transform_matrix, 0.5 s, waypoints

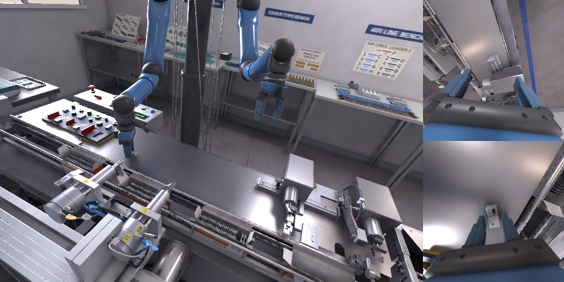R 525 -359 926, 0 0 -100, 100 -7 0, 36. L 661 161 1185, 21 -2 -98, -38 92 -10, 94. Base. Camera 1265 -220 1523, -78 23 -58, 20 97 12
right matrix: 0.067 0.998 0.001 0.525 0.998 -0.067 -0.001 -0.359 -0.001 0.001 -1.000 0.926; gripper: 0.036
left matrix: -0.900 -0.382 0.210 0.661 -0.394 0.919 -0.018 0.161 -0.186 -0.099 -0.978 1.185; gripper: 0.094
base: 0.000 0.000 0.000

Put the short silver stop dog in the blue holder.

right matrix: 0.067 0.998 0.003 0.526 0.998 -0.067 -0.001 -0.359 -0.001 0.003 -1.000 0.924; gripper: 0.000
left matrix: -0.898 -0.380 0.221 0.661 -0.394 0.919 -0.021 0.161 -0.195 -0.106 -0.975 1.186
